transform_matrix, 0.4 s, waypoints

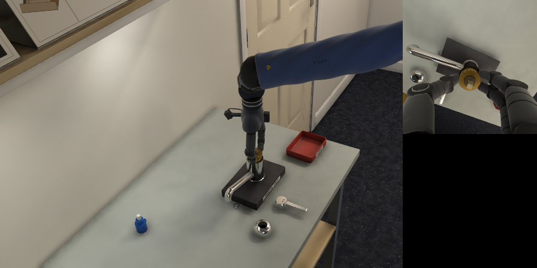R 863 -104 997, -1 0 -100, 78 -62 -1, 39, tips 0 -33 176, 15 28 177, -15 28 178. Camera -96 406 1896, 75 -27 -60, -41 -91 -10
matrix: 0.623 0.782 -0.006 0.863 0.782 -0.623 0.002 -0.104 -0.002 -0.006 -1.000 0.997; gripper: 0.039; thumb: 0.000 -0.033 0.176; index: 0.015 0.028 0.177; middle: -0.015 0.028 0.178

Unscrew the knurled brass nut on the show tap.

matrix: 0.740 0.672 0.002 0.862 0.672 -0.740 -0.003 -0.106 -0.001 0.004 -1.000 1.001; gripper: 0.041; thumb: 0.000 -0.035 0.177; index: 0.015 0.030 0.178; middle: -0.015 0.030 0.178
